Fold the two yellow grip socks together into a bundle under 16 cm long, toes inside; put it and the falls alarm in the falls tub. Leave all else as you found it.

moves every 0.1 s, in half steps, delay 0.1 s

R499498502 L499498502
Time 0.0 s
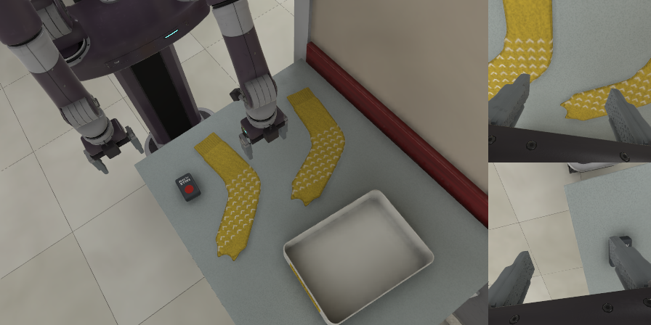C563 R393715365500600500584500554094e383592386 L488718372500600499585500553094e468612417

R506496500 L500496506500496500500
R521494496498496499492 L499494514500490500492
R540490492497494497500 L497490525500482500500
R559488487495492496495 L497484535500472500494
R569486484495490496500 L496482543500466500500
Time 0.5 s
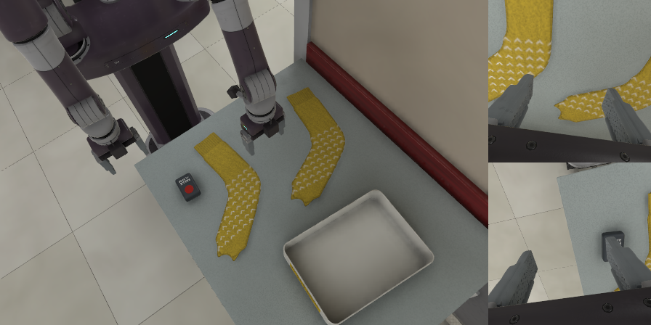C563 R402713363502600498582500557081e386592387 L487716377500600499576500564080e468608420

R572484481496488494494 L496482543500466500494
R570482481496488494500 L496480542500466500500
R569484483496488494495 L494482541502466501495
R569484483494490493500 L494482541502464501500
R568484482494490493495 L496482542502464501494
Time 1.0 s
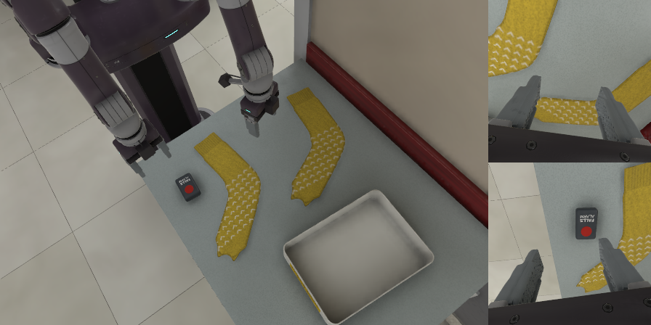C563 R421709357506600494575499566070e394593389 L486712388501600499551500586069e467600426

R567484484496490494500 L496482542502466501500
R567486484496490494495 L494484541500466500494
R568484482496490494500 L494484541500466500500
R565484483496490494495 L495482539502466501495
R565486483496490494500 L495482539502466501500
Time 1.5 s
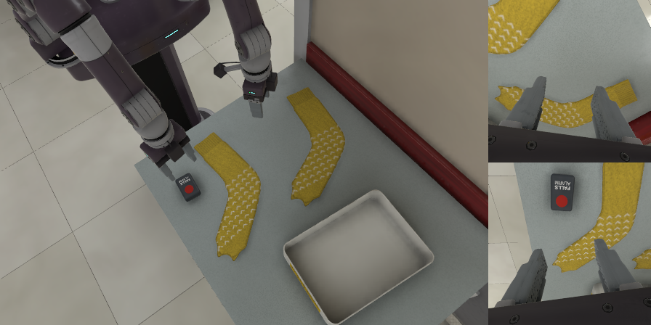C563 R440706352511599491569499573055e401597390 L486708399500600499520501598052e466593433

R565486483493488495494 L495482539500466500494
R565484483493488495500 L494482541500464500500
R567484484496490494495 L494482541502464501494
R568484482496490494500 L494484541502466501500
R568484482494490493494 L494482541502466501494
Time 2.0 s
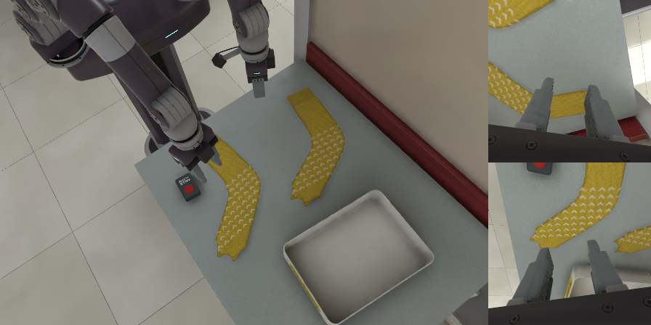C563 R459702347516598489561499580044e408603389 L485703410500600499486501599040e465587441

R569484483494490493500 L494482541502466501500
R569484483496488494500 L494482541501466498500
R558486484496490494500 L494484536501472498500
R539490490496494494500 L494488526502482501500
R522492494 L496492516502488501500
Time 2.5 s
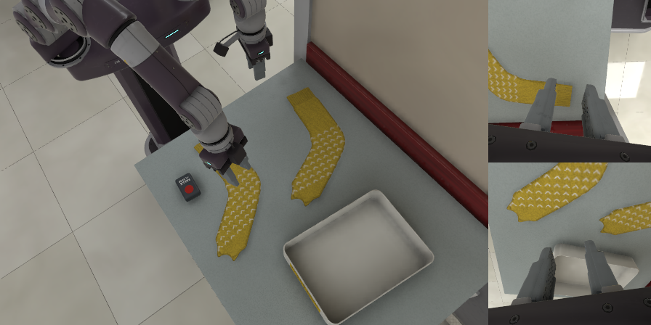C563 R476699342521597487553500585038e415611388 L484699419500600500459500591034e463582449

R508496497498498499497 L498496506500496500497
R500498500498500499497 L497498501500500500497
hold
hold
hold
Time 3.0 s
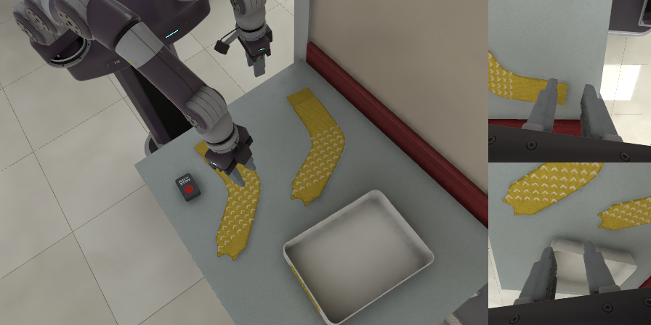C563 R477698342522597486553500585035e415612388 L484699420500600500457500590031e463582449

hold
hold
R496496500 L497498501
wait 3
L497498501 B502505501
B506516504
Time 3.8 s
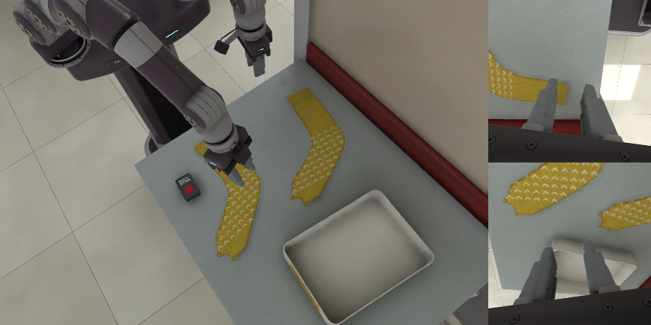C563 R477698342522597486553500585035e416611388 L484699420500600500457500590031e464582449

B511531507
B515542509
R512500507 B517548510
B517548511
B515540509
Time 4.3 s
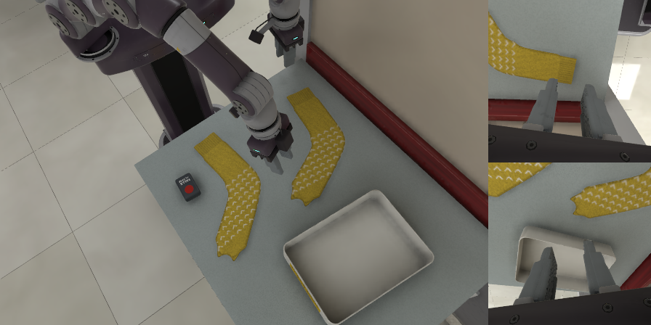C563 R506698351522597487550501587035e441611394 L510699429500600500454500589031e487582457

B510528506
B504513503
hold
hold
hold
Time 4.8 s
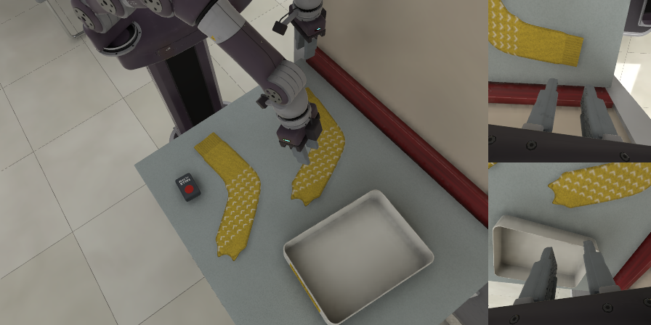C563 R512698353523596487549500587035e449611396 L516698432500600500453500588031e494582460

hold
hold
hold
hold
hold
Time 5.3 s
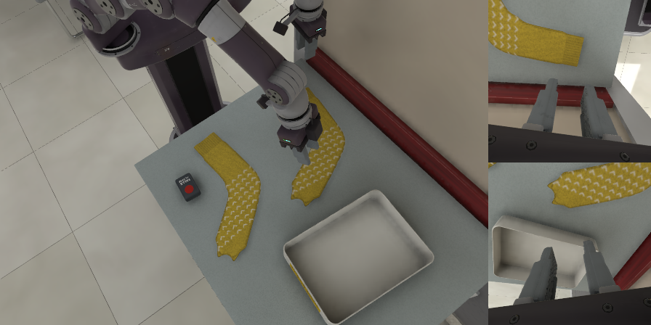C563 R514698354522597487549501587035e450611396 L517699432500600500453500588031e495582460

hold
hold
R499504502 L499504502
R497514501e501518498 L497514501e501518498
R497526501e500532500 L497526501e499532502
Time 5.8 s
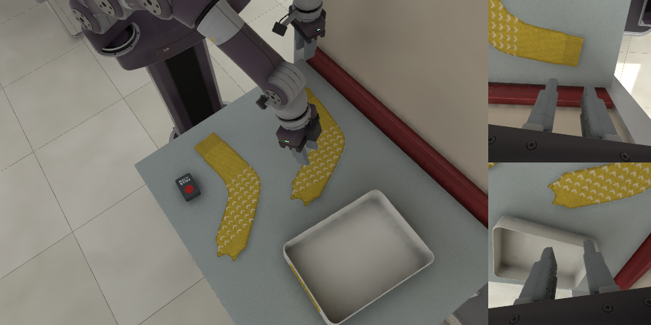C563 R513700353522597487549500587035e450613396 L517701432500600500453500588031e495584460

R497536501e500542500 L497536501e500540500
R497544501e503546499 L498546499e505544493
R497550501e503548497 L497550501e506548491
R497544501e503544499 L499542502e503544497
R497538501e501542498 L499538502e500540500
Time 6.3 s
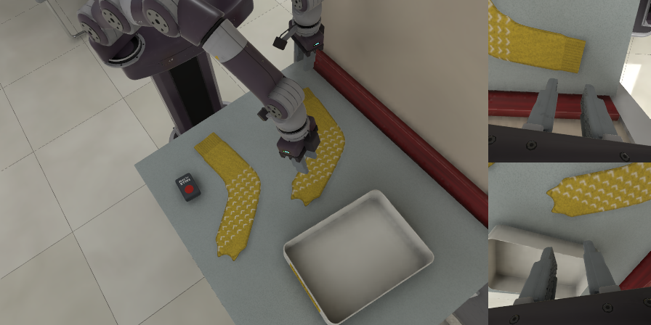C563 R513712353522597487549500587035e450624396 L517713432500600500453500588031e495595459

R497536501e501542498 L497538501e500542500
R497538501e501544498 L497538501e501542498
R497540501e501544498 L497538501e501542498
R500538500e501542498 L498538499e501540498
R497538501e501542498 L498538499e501540498
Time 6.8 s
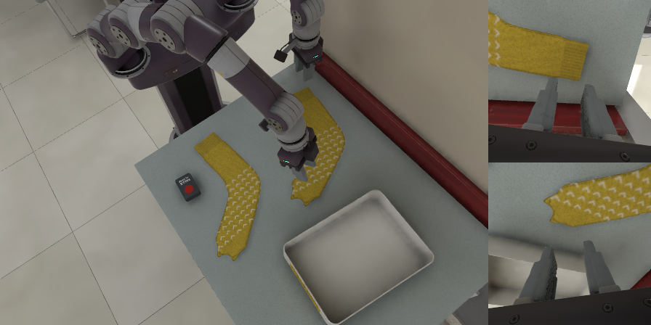C563 R513724353522597487549500587035e450636396 L517724432500600500453500588031e495607459

R497536501e500540500 L497536501e500540500
R497536501e500542500 L497536501e500540500
R497538501e501544498 L497540501e501542498
R497538501e501544498 L497540501e501542498
R497536501e500542500 L499536502e499540502
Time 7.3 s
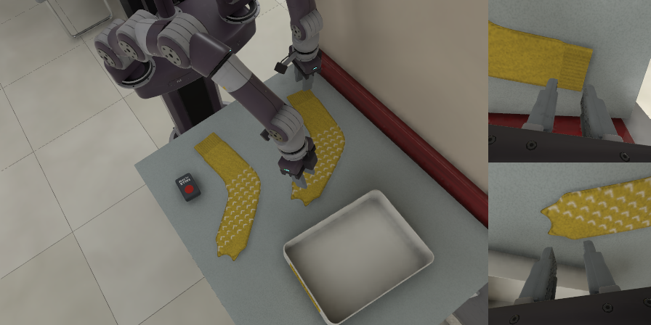C563 R513735353522597487549500587035e450647396 L517735432500600500453500588031e495618459

R499530502e500538500 L499530502e495538507
R499518502e500528500 L497518501e495526507
hold
hold
hold
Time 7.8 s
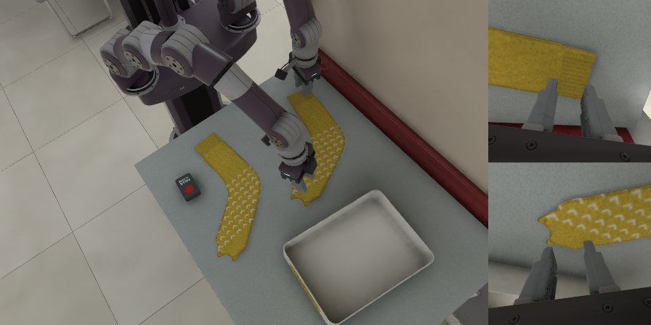C563 R513739354522597487549500587035e450652396 L517740432500600500453500588031e494623460

hold
hold
R497510501 L498508499
R498522499501500503500 L498520499
R499540497504498506500 L496538499
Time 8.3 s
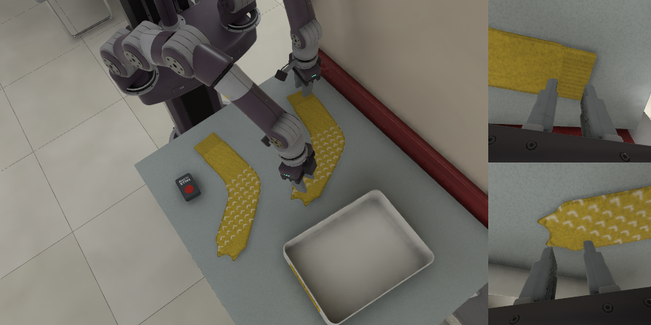C563 R513742353522597487549501587035e450654396 L517742432500600500453500588031e496625459

R498552499504498506500 L496550499
R498546499503500503500 L497542501
R497532501 L497528501
R497518503500500500500 L497518503
R497508501 L497510501
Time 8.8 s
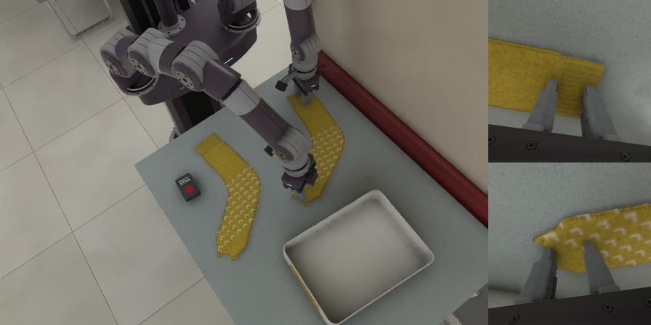C563 R513752353518598490549500587035e453662394 L517752432500600500453500588031e500630453

hold
hold
R500504504500500500490 L499506497500500500490
R503504510500500500490 L502506494500500500490
R504504512500500500490 L503506493500500500490
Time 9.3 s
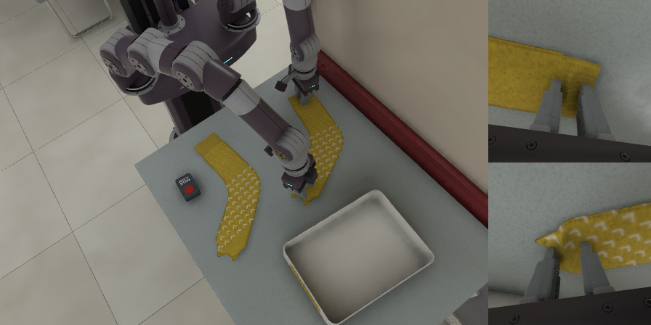C563 R514752354519598490548500587025e454662394 L517752431500600500453500588021e500631452

R504504512500500500490 L504506491500500500490
R504504510499500502490 L506506490500500500490
R504504510499500502493 L506506491500500500494
R503504508500500500495 L502506494500500500495
hold
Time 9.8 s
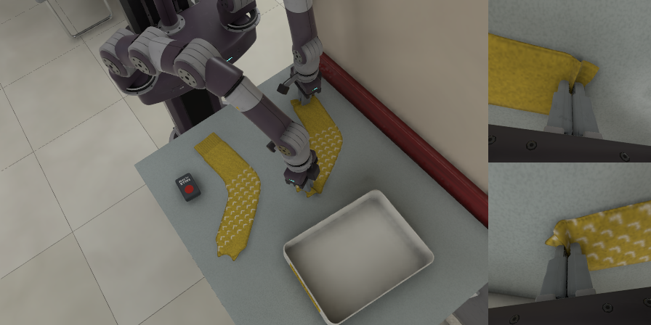C563 R515752356518598490548500587004e454662395 L518752429500600500453500588005e501631451

hold
hold
R494486500499498497500 L494486498500498500490
R491464496498498495490 L490464494
R484430491497498492500 L480432492
R473408487495498491500 L468410487500498500500
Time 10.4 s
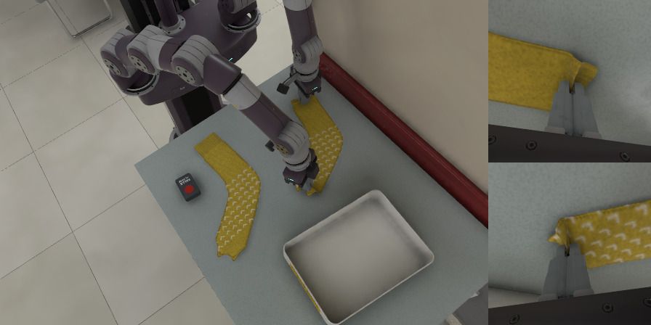C563 R514747355521597489548500588004e451654396 L517747427500600500452500588004e495626455

R460412477497496492500 L451412478499496502500
R449428467499492493500 L434426465499494502500
R440452457500492496500 L421450455502492501500
R433470452498492499500 L408472450502490501500
R431482453500490500500 L404484449499490502500
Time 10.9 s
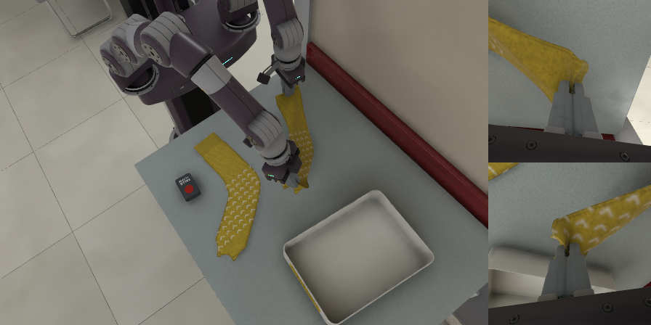C563 R501728347529595487543499590004e438641394 L500728419501600501447500585004e481619461

R429488452500490500500 L403490451499490504500
R429498452499490502500 L403498451499490504500
R431504453499490502500 L404504449499490502500
R432512455500490500500 L406512449497490501500
R432520455500492500500 L405520451497490501500
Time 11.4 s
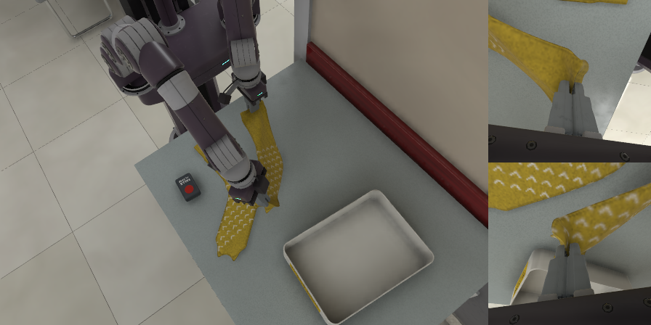C563 R482727333530595490533500594004e428640387 L474727405501600501440500580004e470622453

R438532460500492504500 L415530455499492502500
R443542464500492506500 L424542459499492502500
R455548471500494506500 L440550467497492501500
R466550478501496507500 L453552477
R473554483501496509500 L462556483499496502500
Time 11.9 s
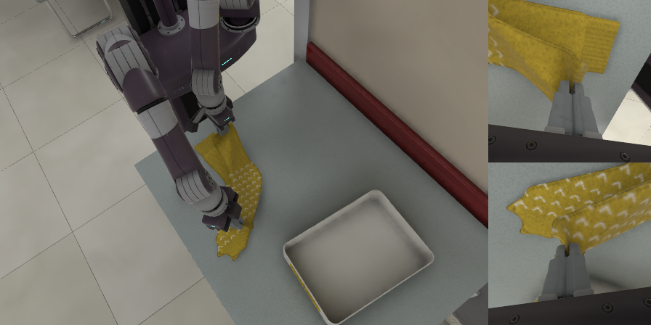C563 R467739323527596493526499596004e424647378 L453738394501600501434500575004e460632440

R475556486501498509500 L467556485499496502500
R482544491501498507500 L477544488
R489528496500498504500 L485530494497498501500
R494512500 L492514499
L497502501
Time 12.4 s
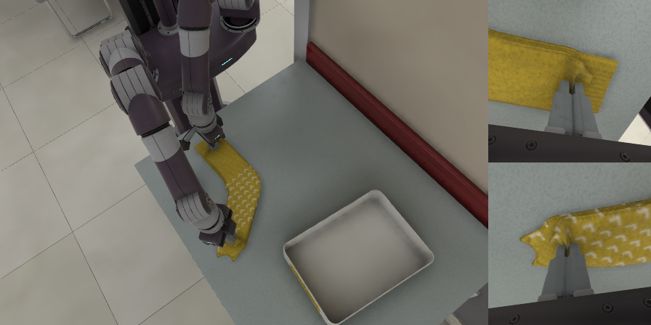C563 R462751320521598496524499597004e424655373 L446750390500600500432500573004e456639433

hold
R501498503
hold
hold
R503498503 L501500503
R505498504 L503500503
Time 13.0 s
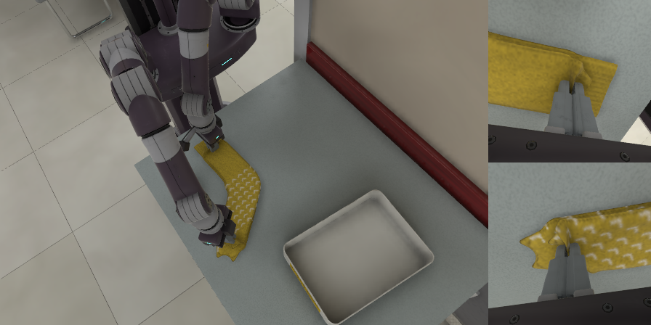C563 R462751320521598495524499597004e424655373 L446750390500600500432500573004e456639433

hold
hold
hold
R499498502500500500510 L499498504498500499510
R498498499502500501536 L498498506498500499534
R498498495504500500500 L494500509497500497500
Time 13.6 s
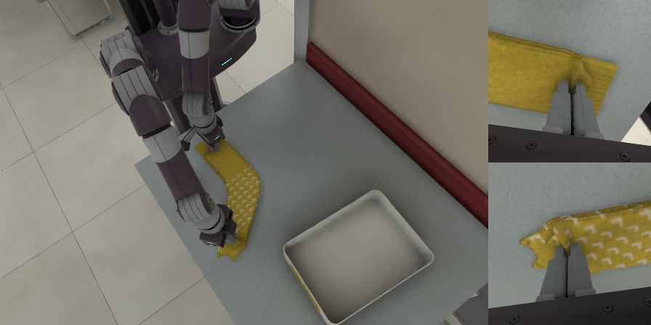C563 R462751320521598496524499597028e424655373 L446750391500600499432501573028e456639433

R499498493505500498507 L494500510495500496505
R498504495 L494504509
R501510498502500501500 L497510507499500497500
R502510501502500501500 L499512504
R501508503 L501508503
